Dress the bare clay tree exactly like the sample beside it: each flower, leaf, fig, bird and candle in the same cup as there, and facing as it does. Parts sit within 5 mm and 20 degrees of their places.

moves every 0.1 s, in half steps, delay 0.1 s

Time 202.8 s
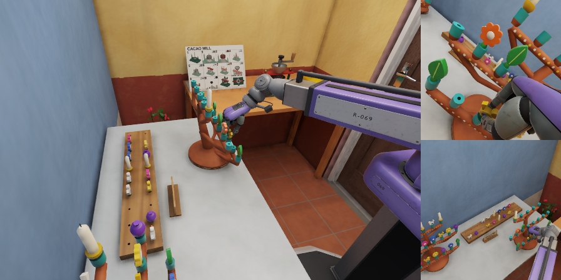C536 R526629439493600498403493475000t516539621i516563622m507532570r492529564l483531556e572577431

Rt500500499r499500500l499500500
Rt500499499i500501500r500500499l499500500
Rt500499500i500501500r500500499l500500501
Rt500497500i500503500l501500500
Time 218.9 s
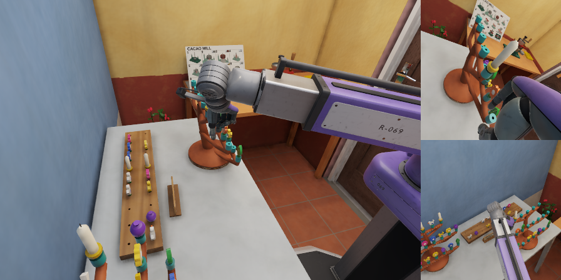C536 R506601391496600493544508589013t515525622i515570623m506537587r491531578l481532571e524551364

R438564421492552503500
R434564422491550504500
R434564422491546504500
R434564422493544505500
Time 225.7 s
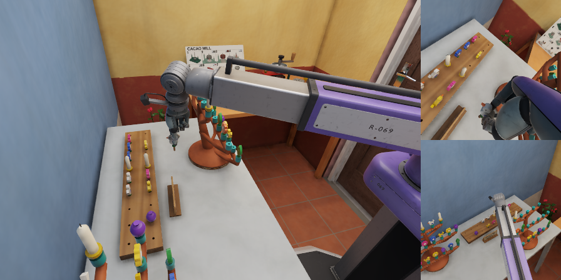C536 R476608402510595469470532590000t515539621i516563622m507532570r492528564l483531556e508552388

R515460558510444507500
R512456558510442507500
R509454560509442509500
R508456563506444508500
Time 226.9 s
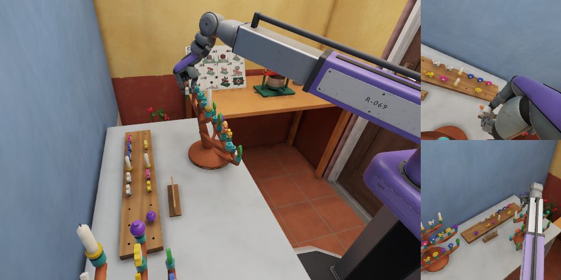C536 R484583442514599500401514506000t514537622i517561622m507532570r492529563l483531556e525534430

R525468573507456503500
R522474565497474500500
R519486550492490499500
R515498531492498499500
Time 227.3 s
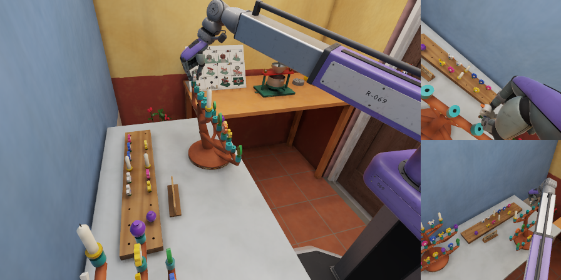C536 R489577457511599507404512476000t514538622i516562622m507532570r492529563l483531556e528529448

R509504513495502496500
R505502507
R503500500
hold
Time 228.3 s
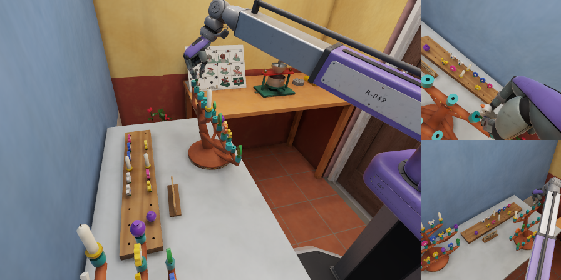C536 R491578462512599503404513475000t514538622i516562622m507532570r492529563l483531556e529529454

hold
hold
R502500496
R501504494
R501508494
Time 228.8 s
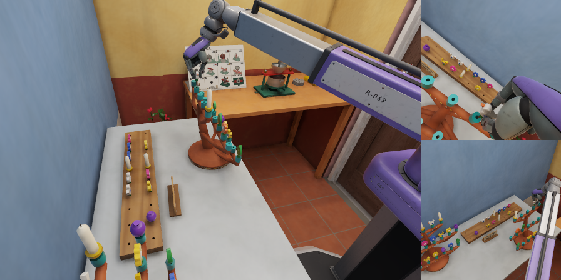C536 R491578461512599503404513475000t515538622i516562622m507532570r492529563l483531556e529529453

R500508497
R500510497
R500510497
R502510499
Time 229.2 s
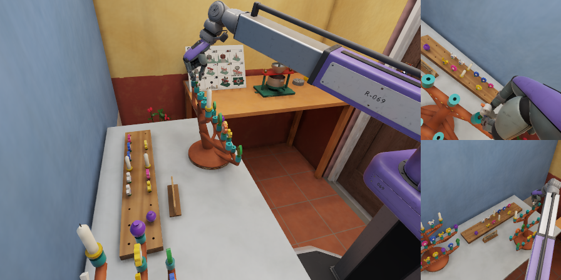C536 R491580461512599503404513475000t515538622i516562622m507532570r492529563l483531556e528531453

R502510499
R500512497
R500510497
hold
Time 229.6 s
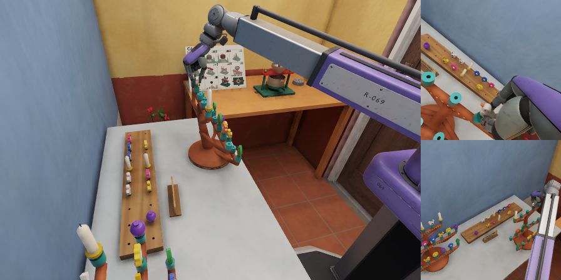C536 R491583461512599503404513475000t515538622i516562622m507532570r492529563l483531556e528534453

hold
Rt503513495
R502500496t501506498i501494499
R502502496t499500500i500501500r500500501
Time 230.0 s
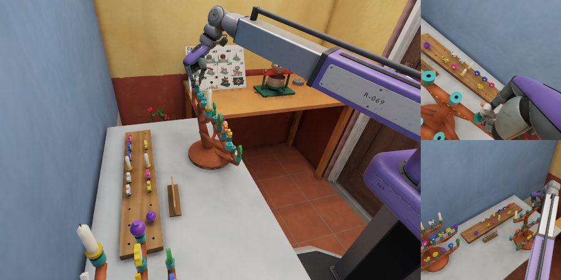C536 R491583461512599503404513475000t515538622i516562622m507532570r492529563l483531556e528534453

Rt500499500r500500501
Rt500499500r500500499
Rt501499500i500501500r500500499
R502496499t500499500
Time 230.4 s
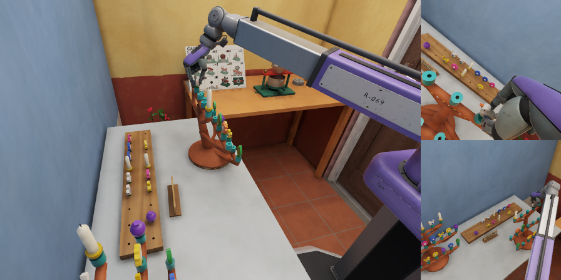C536 R491584460512599503404513475000t514536622i516564622m507532570r493529564l483531556e529535452

R502488499t501494499i500506500m500500502r500500501l500500501
R502478499t500487500i499511501m500501507r500499505l500500506
R503466498t500484500i499515501r499501509l500499508
R502462496501500502500t500486500i500514500m500503511r499502508l500500506
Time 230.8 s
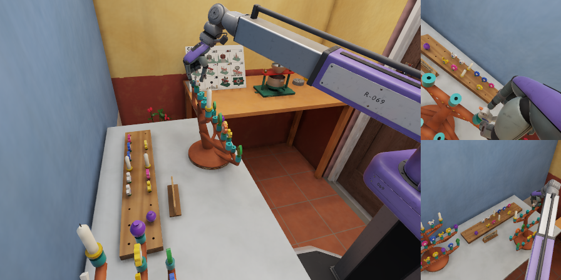C536 R491581460512599503404513475010t515527622i515572623m507532574r493528568l483531560e529533452

R501464484505498504500t500491500i500508500r499501505l500500505
R499470464511498505500i500503500r500501503l500500504
R495486435513498505500i500499500m499501503r500501503l500500504
R489502412513498508500i500498500m499501503
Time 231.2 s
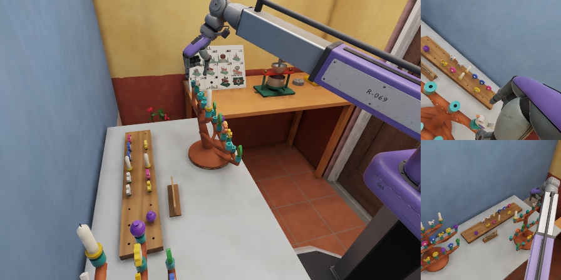C536 R490575456510599508404512475028t515516622i515583623m507535583r492530575l482530566e529527448

R486518404509498509500i500498500r499501502l500501502
R480532404500500507500i499498500m500501502
R475542407495500506500l500501502
R470548411492500506500i500499500
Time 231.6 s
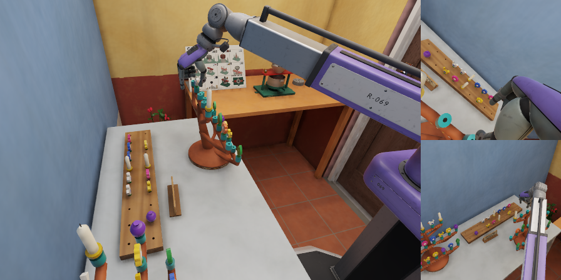C536 R486579437505599512403508475028t515515622i515580623m506536586r491531578l482531569e530531429

R469550409489500505500l500501502
R468548407489500505500
R468548407492500506500
R470548406493498507500
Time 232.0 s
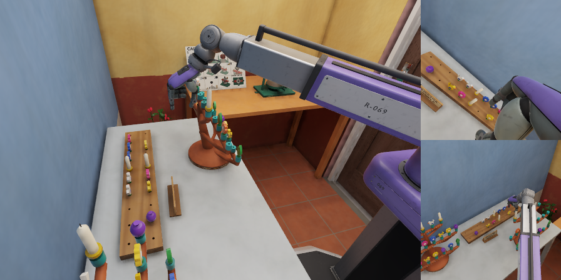C536 R479590418501600506403503475027t515516622i515579623m506536587r491532578l482532570e527541415

R471546408493498507500
R471544408493500507500
R473548411495500506500
R477554416495500506500
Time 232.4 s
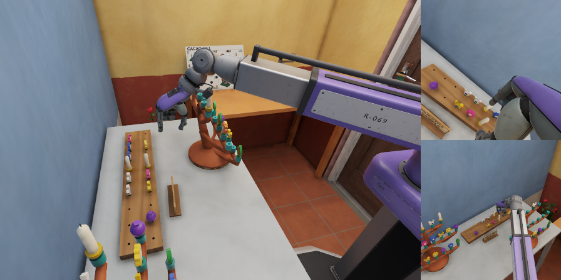C536 R472600399497600502403497474027t515516622i515579623m506536587r491532578l482532570e523551400

R479560419494500509500
R480566421494500509500
R481572422496498508500
R480578424496498508500
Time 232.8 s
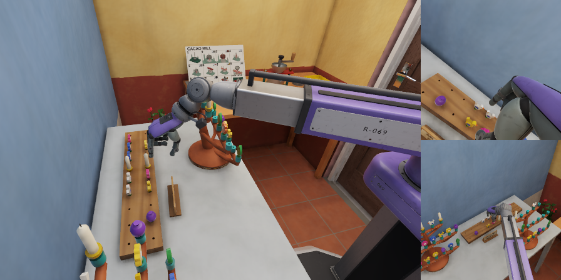C536 R467613382492600498404492474027t515516622i515579623m506536587r491532578l482532570e521563387

R480580428497500510500
R483582431499500508500
R483576436497500507500
R486568443
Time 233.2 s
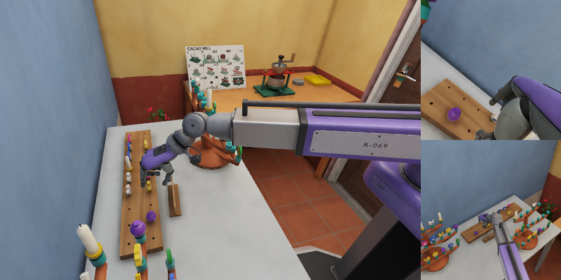C536 R462632365487599496404486474027t515516622i515579623m506536587r491532578l482532570e519582373

R491556453498500504500
R498546462
R501534477
R501522487
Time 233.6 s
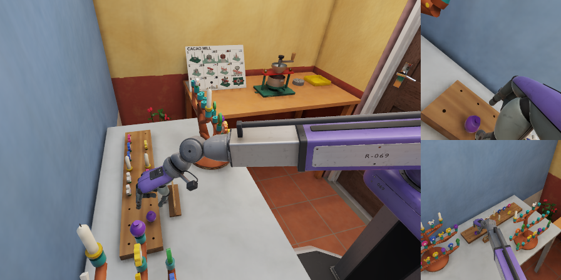C536 R460643357485599496405484474027t515516622i515579623m506536587r491532578l482532570e518592366

R502510496
hold
R501498502
hold
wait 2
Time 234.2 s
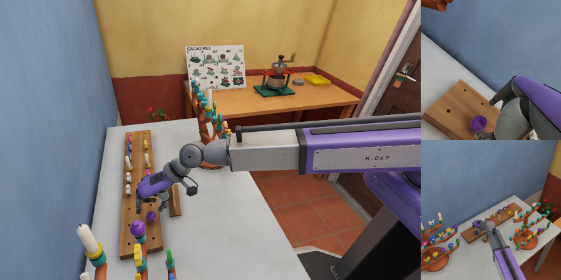C536 R460644356485599496405484474027t515516622i515579623m506536587r491532578l482532570e518593366

hold
R502498503
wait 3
R497512500t500502500i500499500
R496526501t500504500i500497500
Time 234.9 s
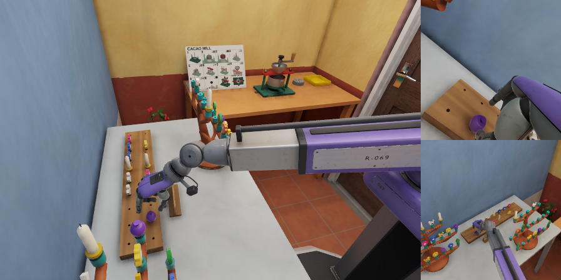C536 R460644357485599496405484474027t515516622i515579623m506536587r491532578l482532570e518594366

R496530501
R497528500
R500522500i500497500
R501516502t500501500i500494500
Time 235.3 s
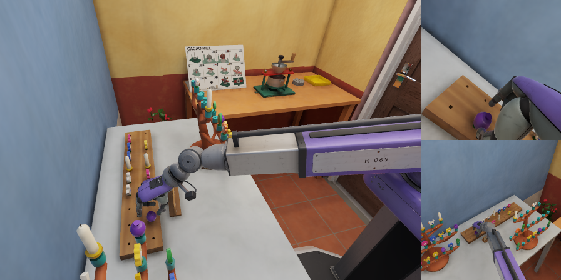C536 R459650357485599496405484474022t515519622i515577623m506536587r491532578l482532570e517598366

Rt500501500i500493500
Rt500504500i500493500
Rt500504500i500493499
Rt500504500i500493499
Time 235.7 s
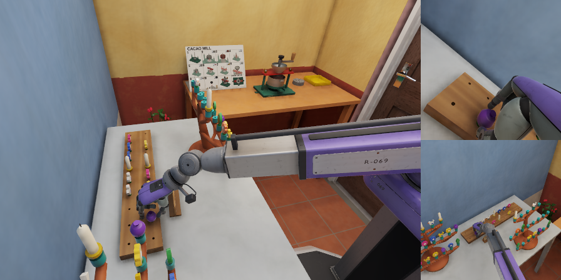C536 R459652357485599496405484474016t515521622i515568623m506536587r491532578l482532570e516600366

Rt500504500i500496500
Rt500504499i500499500
Rt501510498i501493499m500499497r501499496l501500498
Rt501515496i502486497m500498496l502499496
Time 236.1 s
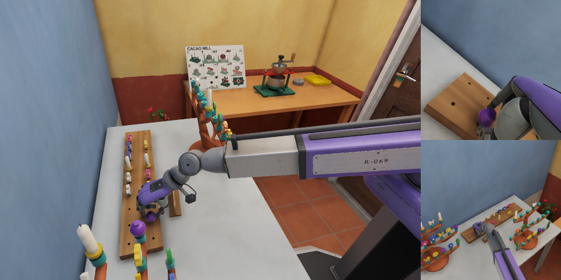C536 R459652357485599496405484474013t515523622i515566623m506536587r491532578l482532570e516600366

Ri502486497m500498496r500499496
Rt501516496i502483496m500498496r500499496l502500496
Rm500498496r500499496l501499496
Rm501499496r500499496l501499496
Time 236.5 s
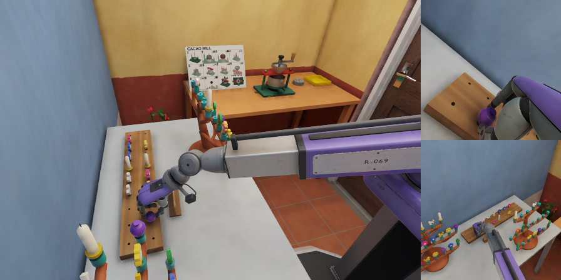C536 R459652357485599496405484474010t515525622i515565623m506534581r492530574l483531565e516600366

Rm501499496r500499496l501499496
R503494500m500499496r500499496
R503486500m500499496r500499496l500500498
R501476502m500499496r500499496l500501498
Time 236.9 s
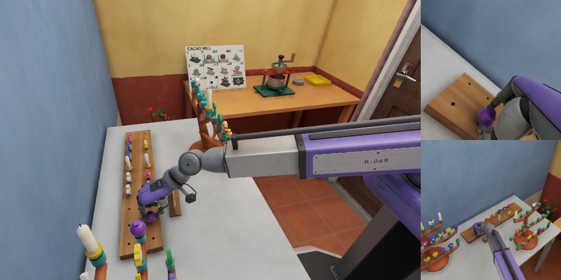C536 R460652357485599496405484474009t515525622i515565623m507533576r492529569l484530560e517600366

R500468503t502516495m500499496r500500496
R501458509
R506448518m500500497r500500497l500501499
R512434533t501511497i502489498r500500497
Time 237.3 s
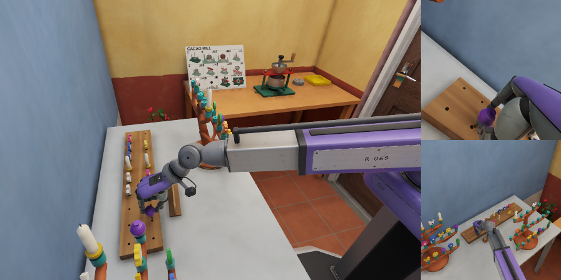C536 R460645358485599496405484474008t515525622i515565623m507532572r492529566l483531558e517595367

R520426545t500507498i501493499m500501499
R522418555502500499500m500501501r500501499l501500502
R519412560t501510498i501492499
R518410566t501512497i501490498
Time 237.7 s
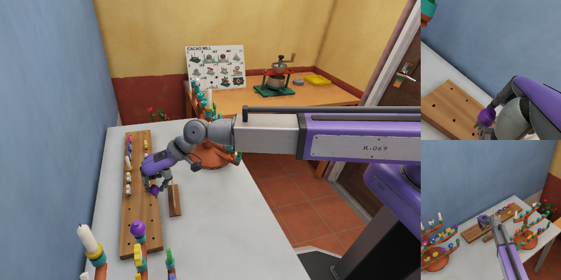C536 R463629367485599496405485474010t515524622i516564623m507533571r492529565l483531557e520582373

R519410568t501514497i501489498m500500499r499500498l501500500
R521412571502500499500t502515496i502487497
R521412574t501516496i502486497
R524416574t501517495i502485496m500500499r500500498
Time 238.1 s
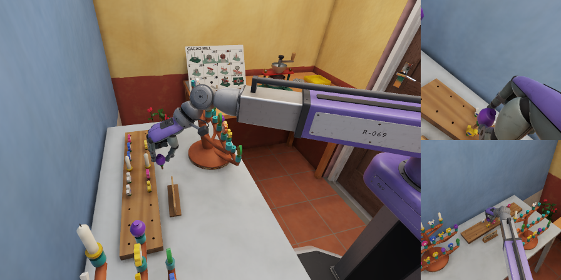C536 R467611382486599497405485474009t515524622i515565623m507533571r492529565l483531557e523567385

R525418576502500499500
R530424579
R534430582504502499500t502516495
R538436584504502499500
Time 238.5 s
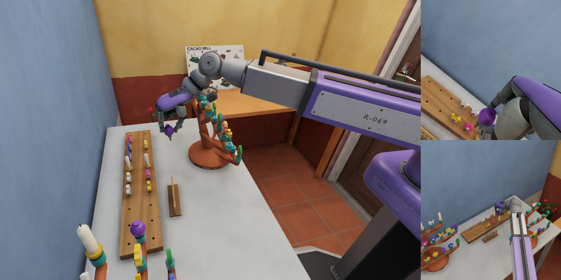C536 R473594398486599498405486474009t514525622i515565622m507533570r492529564l483531557e527552398

R539440585504502499500
R540444590504500499500
R542448593506500501500
R546454598507502500500
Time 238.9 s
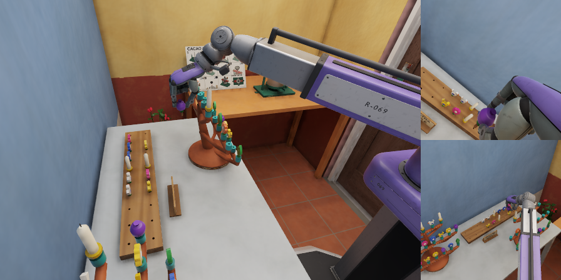C536 R481582416486599501404487474009t515525622i515565622m507533570r492529564l483531557e534542411

R547460597507502500500
R550466594507502500500
R555472594507502500500
R554478596507502500500
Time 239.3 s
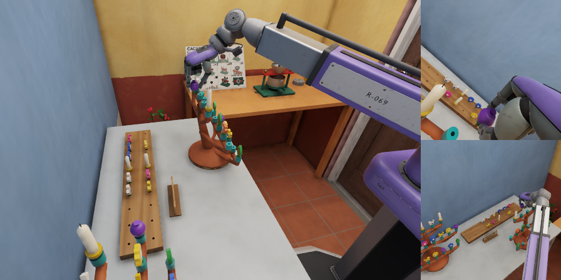C536 R492574438486599506404488475009t515525622i515565622m507533570r492529564l483531557e544533430

R547484599508502501500
R535496600510500500500
R526510602510500500500t502513497i502486497
R515526603510502500500t502512497i502488497
